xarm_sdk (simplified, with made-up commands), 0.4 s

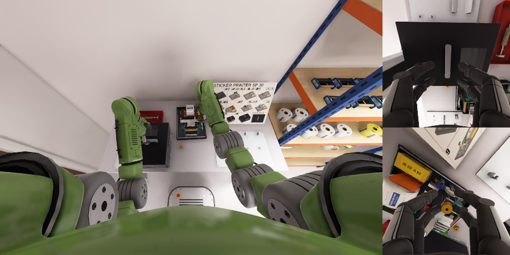R 589 -69 117, 0 0 -100, -78 -62 0, 31, tips 18 -24 147, 18 23 147, -18 18 148, -18 -17 148. L 408 252 188, 0 0 -100, 100 0 0, 46, tips 18 31 147, 18 -31 147, -18 -31 146, -18 31 147. Base. Head 0 60. Camera 100 0 827, 50 0 -87, 0 -100 0
right.set_servo_cartesian([588.9, -68.9, 116.6, 179.9, 0.3, -51.4])
right.set_gripper_position(209)
right.move_thumb(18.4, -23.7, 146.5)
right.move_index(18.4, 23.3, 146.6)
right.move_middle(-18.4, 18.4, 148.4)
right.move_ring(-18.4, -16.7, 148.0)
left.set_servo_cartesian([408.4, 252.5, 187.7, 179.9, 0.0, 90.3])
left.set_gripper_position(310)
left.move_thumb(18.5, 31.0, 146.6)
left.move_index(18.4, -31.1, 146.6)
left.move_middle(-18.4, -31.3, 146.4)
left.move_ring(-18.4, 31.2, 146.6)
base.move(0.0, 0.0, 0.0)
head.move(0.1, 60.0)

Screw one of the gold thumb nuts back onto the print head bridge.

right.set_servo_cartesian([584.1, -71.0, 115.8, 179.8, 0.3, -69.3])
right.set_gripper_position(211)
right.move_thumb(18.4, -23.9, 146.5)
right.move_index(18.4, 23.6, 146.2)
right.move_middle(-18.4, 3.1, 143.3)
right.move_ring(-18.4, -3.2, 143.1)
left.set_servo_cartesian([408.7, 252.8, 187.4, 179.9, 0.0, 90.2])
left.set_gripper_position(312)
left.move_thumb(18.5, 30.3, 146.5)
left.move_index(18.4, -30.6, 146.0)
left.move_middle(-18.4, -31.6, 146.4)
left.move_ring(-18.4, 31.6, 146.5)
base.move(-0.1, 0.1, 0.0)
